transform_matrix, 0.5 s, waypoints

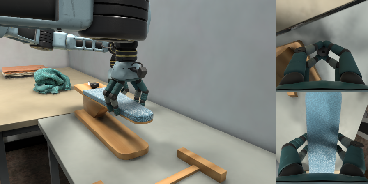R 453 29 911, 0 0 -100, -97 -22 0, 62, tips 19 -38 131, 19 41 132, -19 43 131, -19 -42 131. L 516 363 844, 1 0 -100, 99 -11 1, 0, tips 21 10 129, 19 -4 128, -19 -4 128, -19 6 128. Base. Camera 270 -561 1115, 34 91 -25, 94 -34 1
right matrix: 0.224 -0.975 0.002 0.453 -0.975 -0.224 0.002 0.029 -0.002 -0.002 -1.000 0.911; gripper: 0.062; thumb: 0.019 -0.038 0.131; index: 0.019 0.041 0.132; middle: -0.019 0.043 0.131; ring: -0.019 -0.042 0.131
left matrix: 0.109 0.994 0.008 0.516 0.994 -0.109 0.000 0.363 0.000 0.008 -1.000 0.844; gripper: 0.000; thumb: 0.021 0.010 0.129; index: 0.019 -0.004 0.128; middle: -0.019 -0.004 0.128; ring: -0.019 0.006 0.128
base: 0.000 0.000 0.000

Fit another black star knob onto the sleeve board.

right matrix: 0.224 -0.975 0.003 0.454 -0.975 -0.224 0.002 0.029 -0.001 -0.004 -1.000 0.912; gripper: 0.048; thumb: 0.019 -0.018 0.127; index: 0.019 0.002 0.123; middle: -0.019 0.002 0.122; ring: -0.019 -0.002 0.121
left matrix: 0.037 0.999 0.004 0.506 0.999 -0.037 0.000 0.367 0.000 0.004 -1.000 0.924; thumb: 0.018 -0.011 0.118; index: 0.019 0.022 0.110; middle: -0.019 0.023 0.110; ring: -0.019 -0.019 0.112
base: 0.000 0.000 -0.001
